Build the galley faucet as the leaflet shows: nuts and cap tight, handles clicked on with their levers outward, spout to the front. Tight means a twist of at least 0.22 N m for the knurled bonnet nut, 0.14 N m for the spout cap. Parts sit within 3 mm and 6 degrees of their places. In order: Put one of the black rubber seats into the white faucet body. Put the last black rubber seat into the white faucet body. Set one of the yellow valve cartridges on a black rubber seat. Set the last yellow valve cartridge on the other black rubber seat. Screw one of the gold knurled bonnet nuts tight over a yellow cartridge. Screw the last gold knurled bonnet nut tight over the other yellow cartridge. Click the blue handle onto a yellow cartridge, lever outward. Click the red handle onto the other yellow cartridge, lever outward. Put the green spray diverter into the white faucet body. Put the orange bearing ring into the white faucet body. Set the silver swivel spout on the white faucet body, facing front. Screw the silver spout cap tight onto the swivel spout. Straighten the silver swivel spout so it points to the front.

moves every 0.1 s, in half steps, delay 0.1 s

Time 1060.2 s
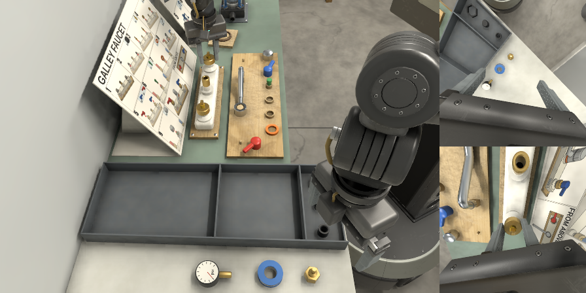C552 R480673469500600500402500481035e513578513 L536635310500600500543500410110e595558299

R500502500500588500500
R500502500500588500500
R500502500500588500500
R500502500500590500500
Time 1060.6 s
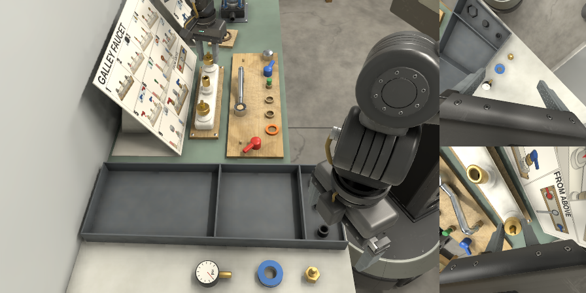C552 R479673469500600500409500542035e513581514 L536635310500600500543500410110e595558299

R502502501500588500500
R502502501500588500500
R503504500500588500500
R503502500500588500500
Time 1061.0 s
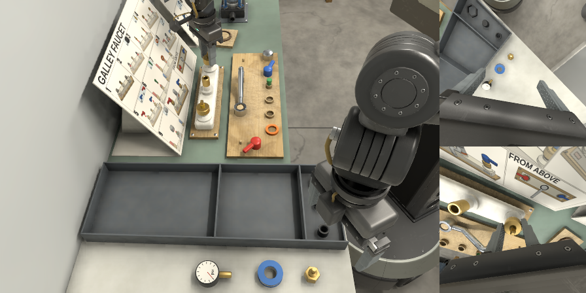C552 R479673469500600500452500588035e513584515 L536635310500600500543500410110e595558299

R501502498500588500500
R501502498500588500500
R501502498498588499500
R501502498498588499500
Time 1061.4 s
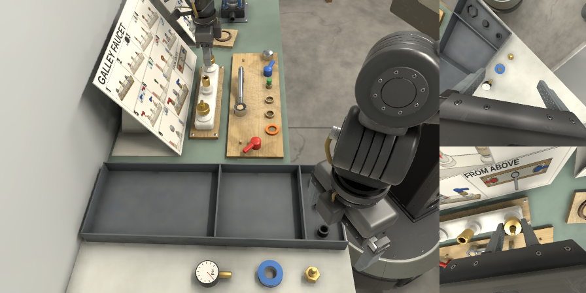C552 R479673469499600500513500599035e514587515 L536635310500600500543500410110e595558299

R501502498500588500500
R501502498500588500500
R502502497498586499500
R502502497498586499500
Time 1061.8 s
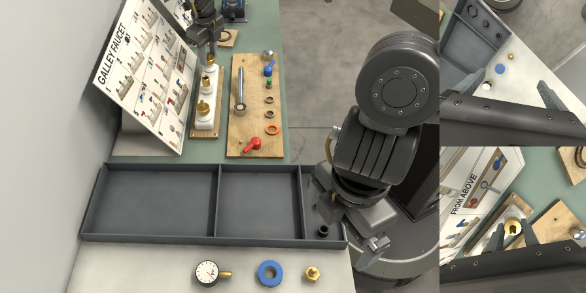C552 R479673469499600500570500572035e514589516 L536635310500600500543500410110e595558299

R502502497498588499500
R502502497500588500500
R501502498500588500500
R500502497498588499500
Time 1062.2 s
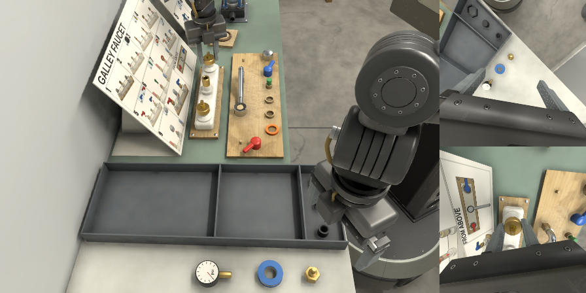C552 R479673469500600500599500517035e514592516 L536635310500600500543500410110e595558299

R500502497498588499500
R500502497500588500500
R500502497500588500500
R500502497500588500500
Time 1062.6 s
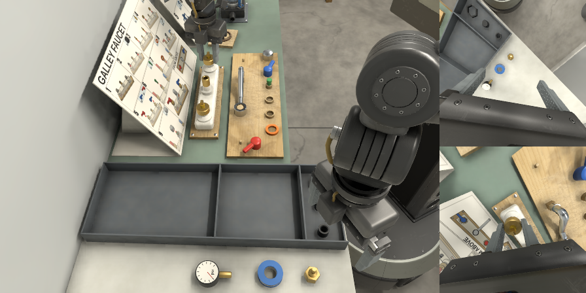C552 R480673469500600500589500455035e514594516 L536635310500600500543500410110e595558299

R500502497500588500500
R500502497500586500500
R500502497500576500500
R500504497499560502500
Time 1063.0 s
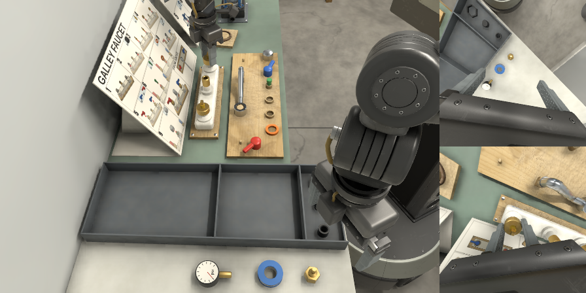C552 R480673469500600500546500411035e514593516 L536635310500600500543500410110e595558299

R498504499499538502500
hold
hold
R500500500500500500500
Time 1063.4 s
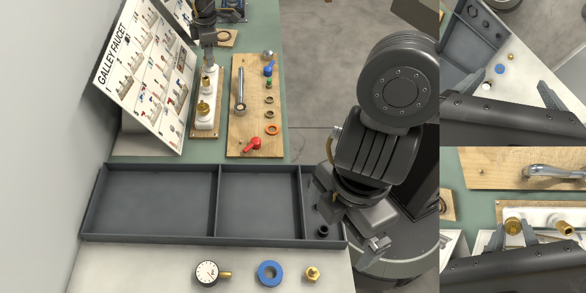C552 R480673469500600500518500402035e514594516 L536635310500600500543500410110e595558299

hold
hold
hold
hold
R498502499500476500515e498488496
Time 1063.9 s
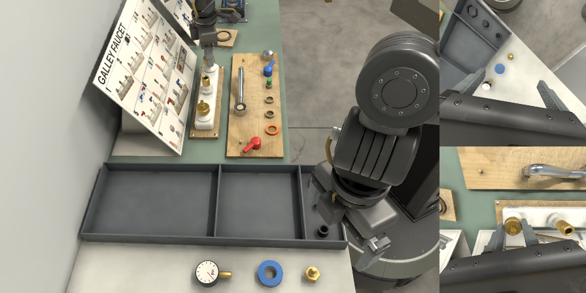C552 R480673469500600500517500402035e514594516 L536635310500600500543500410110e595558299

R498504499498452499511e495472496
R500504497500424500500e495452494
R498502499500402500500e497440488
R498496499500392500500
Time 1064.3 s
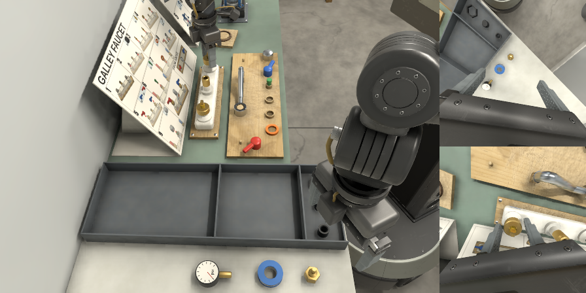C552 R480674469500600500546500411048e514589516 L536635310500600500543500410110e595559299

R502498501500390500500e499470492
R502498501500390500500
R499500502500392500500
R500502500500390500500
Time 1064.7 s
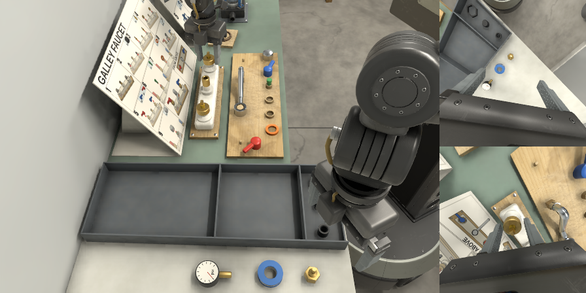C552 R479674469500600500596500471046e513580514 L536635310500600500543500410110e595558299

R500500500500390500500
R501498498500390500500
R500498500499390502500
R500500500499392502500
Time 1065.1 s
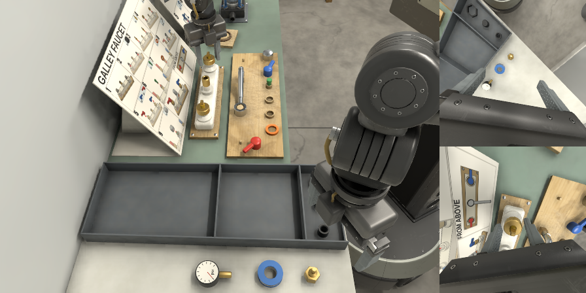C552 R479674469500600500588500548046e513579513 L536635310500600500543500410110e595558299

R500500500500392500500
R500500500502390501500
R500500500500390500500
R503500500500392500500e500496500
